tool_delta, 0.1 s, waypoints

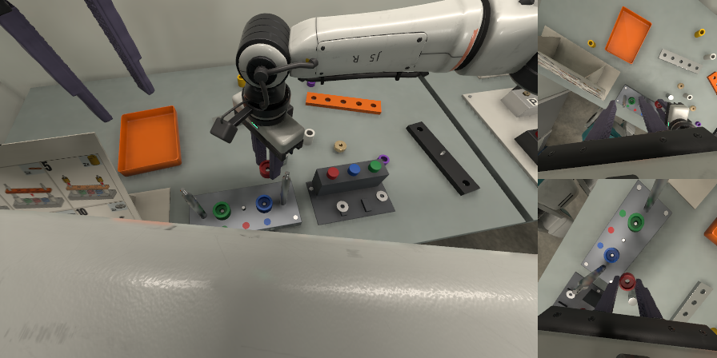R -2 417 254, 1 100 1, -64 0 77, 37. L -185 194 222, 1 100 -1, 64 0 77, 52. Base. Head 5 62. Camera 504, 0 88 47, 100 0 0

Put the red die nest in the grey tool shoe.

R572481500501502500490 L501500500501499500500 B500500500 E502498
